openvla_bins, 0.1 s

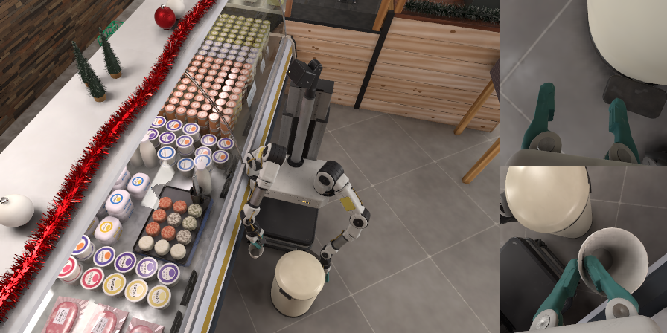R 46 379 1606, 30 78 55, -68 57 -46, 3. L 412 644 1945, -10 87 48, -80 -36 48, 71. Camera 2007, 3 -61 -79

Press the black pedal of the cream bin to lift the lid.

128 128 128 128 128 128 0 128 131 131 128 128 128 252
